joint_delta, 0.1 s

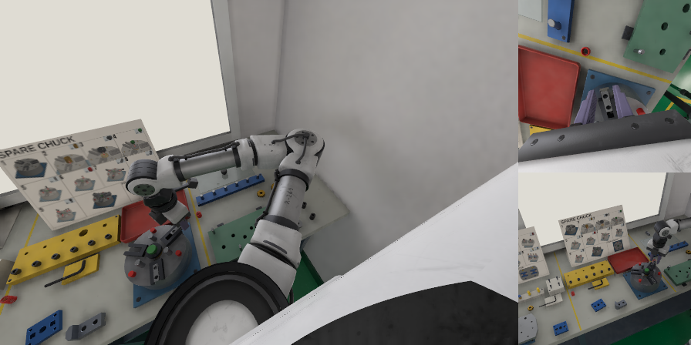R joints 53 94 -89 136 94 -88 142, 567 84 950, 0 0 -100, -86 -50 0, 30. Torso joints 677. Base. Head -26 49. Camera 240 -34 1466, 60 -29 -75, -44 -90 0

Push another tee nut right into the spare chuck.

R517498500493499498477500 B500500500
